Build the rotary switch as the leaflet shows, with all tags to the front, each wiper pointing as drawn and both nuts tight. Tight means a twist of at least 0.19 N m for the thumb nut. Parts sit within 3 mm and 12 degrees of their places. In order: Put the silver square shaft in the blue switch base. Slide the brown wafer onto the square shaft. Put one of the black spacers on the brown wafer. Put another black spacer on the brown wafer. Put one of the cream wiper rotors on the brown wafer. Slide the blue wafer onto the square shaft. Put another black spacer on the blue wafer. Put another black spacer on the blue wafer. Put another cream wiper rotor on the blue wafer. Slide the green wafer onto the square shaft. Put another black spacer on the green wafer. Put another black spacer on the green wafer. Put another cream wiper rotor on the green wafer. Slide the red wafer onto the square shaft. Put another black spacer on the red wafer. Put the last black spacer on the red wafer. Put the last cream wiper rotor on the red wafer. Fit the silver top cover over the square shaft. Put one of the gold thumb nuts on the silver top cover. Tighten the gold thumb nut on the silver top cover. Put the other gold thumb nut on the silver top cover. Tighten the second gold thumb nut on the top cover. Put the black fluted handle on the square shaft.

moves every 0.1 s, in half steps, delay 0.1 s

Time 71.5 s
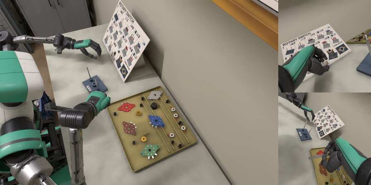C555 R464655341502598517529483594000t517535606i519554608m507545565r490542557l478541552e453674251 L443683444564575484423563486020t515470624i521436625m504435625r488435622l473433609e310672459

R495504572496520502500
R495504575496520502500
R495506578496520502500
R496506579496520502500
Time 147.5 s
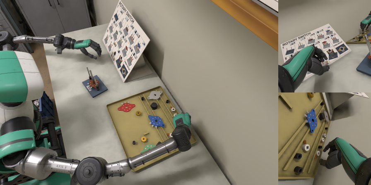C555 R560691336555582514475500597017t515525624i515569625m507543574r490540566l478540559e466667281 L443683444564575484423563486020t515470624i521436625m504435625r488435622l473433609e310672459

R499502499
hold
hold
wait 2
R499504499
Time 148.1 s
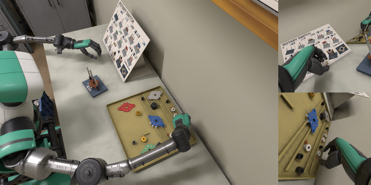C555 R560692335555582514475500597017t515525624i515569625m507543574r490540566l478540559e466667280 L443683444564575484423563486020t515470624i521436625m504435625r488435622l473433609e310672459

R497508497
R497512497
R499512499
R499510501e500500492
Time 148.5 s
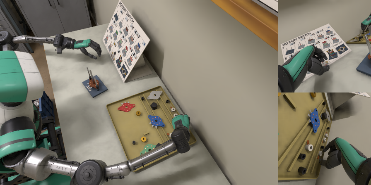C555 R560694335555582514475500597017t515525624i515569625m507543574r490540566l478540559e465668279 L443683444564575484423563486020t515470624i521436625m504435625r488435622l473433609e310672459

R500506500
R500504497
R501498496
R501498493
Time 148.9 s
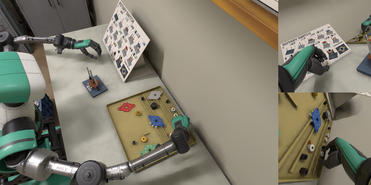C555 R560696335555582514475500597017t515525624i515569625m507543574r490540566l478540559e466668278 L443683445564575484424563486020t515470624i521436625m504435625r488435622l473433609e310673459

R501500493
R503500494
R503500494
R503498494
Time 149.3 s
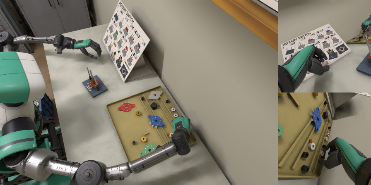C555 R561696334555582514475500597017t515525624i515569625m507543574r490540566l478540559e466668278 L443683444564575484423563486020t515470624i521436625m504435625r488435622l473433609e310673459

hold
hold
hold
R499500501t500502500i500499500
R499500504t500506499i500494499m500500499r500500499l501500499
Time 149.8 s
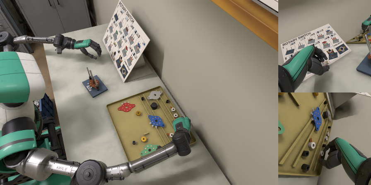C555 R561696333555582514475500597017t515525624i515569625m507543574r490540566l478540559e466668279 L443683444564575484423563486020t515470624i521436625m504435625r488435622l473433609e310673459

R499502507t500510498i501490498m500500497r500500497l501500497
R500502508t500511497i501489497
R499504507t500499500i500501500m500500501r500500501l500499501
R500506503t500493502i499506502l500500502
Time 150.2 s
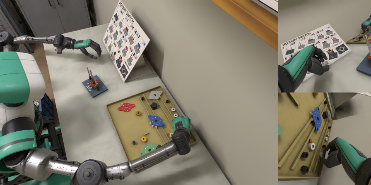C555 R561696334555582514475500597005t515533623i516561624m507543572r490540563l479540557e466668279 L443683444564575484423563486020t515470624i521436625m504435625r488435622l473433609e310673459

R500508500t500491502i499508502l500500502
R500508500i499503501r500500501l500500501
Rt500499500
R499500499i500499500
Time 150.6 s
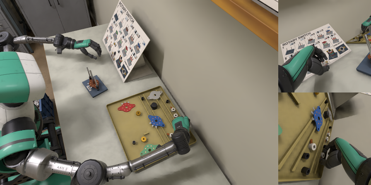C555 R561698335555582514475500597015t515526624i515568625m507543574r490540566l479539559e466669279 L443683444564575484423563486020t515470624i521436625m504435625r488435622l473433609e310673459

Rt500501500
hold
Rt501501500
hold
Ri500499500
Rt501505500i500495500
hold
Ri500495500
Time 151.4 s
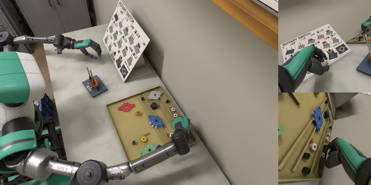C555 R561698335555582514475500597009t515529624i515564626m507543574r490540566l479539560e466669279 L443683444564575484423563486020t515470624i521436625m504435625r488435622l473433609e310673459

R501498501t501505500i501494500
Rt501503499i501496499
Rt501507498i501492498m500500498r500501498l500500498
R499500499i501494498m500500497r500500497l501500497
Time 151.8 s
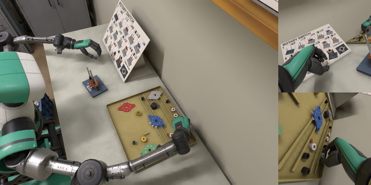C555 R561698335555582514475500597008t515530625i516562626m507543574r490540566l479539560e466669279 L443683444564575484423563486020t515470624i521436625m504435625r488435622l473433609e310673459

Rt500505498i500496498
Rt500505499m500500497r500500497l501500497
R500496500m500500497r500500497
R500492500m500500497l500501498
